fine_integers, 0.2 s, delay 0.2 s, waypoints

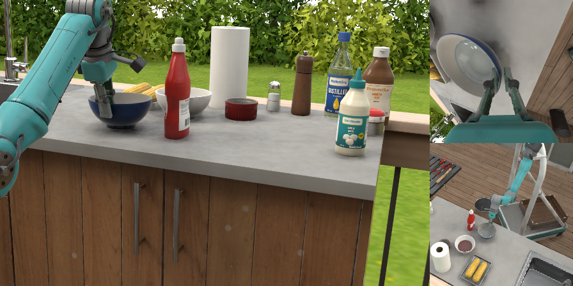R 831 502 973, 22 26 -94, -60 -72 -34, 11. Camera 526 -650 1232, 43 86 -27, 90 -44 4
83146,50181,97292,-26385,9599,-1665,1083

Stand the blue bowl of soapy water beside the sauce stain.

83042,50102,97079,-26268,9558,-1717,0
